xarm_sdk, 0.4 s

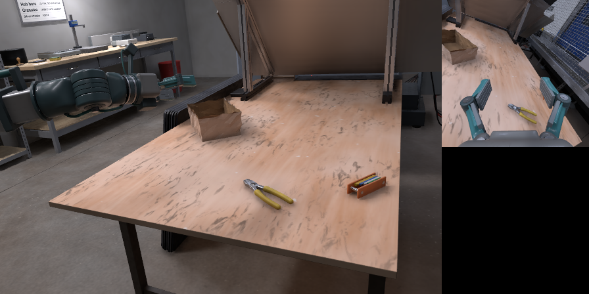R 546 -559 296, 91 -37 -19, -26 -87 42, 85. Camera -191 -1036 464, 83 43 -36, 43 -90 -10
arm.set_servo_cartesian([546.3, -558.6, 296.1, 114.4, -62.8, 46.1])
arm.set_gripper_position(756)

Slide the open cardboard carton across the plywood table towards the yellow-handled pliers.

arm.set_servo_cartesian([660.4, -505.8, 273.1, 90.8, -75.4, 56.8])
arm.set_gripper_position(403)
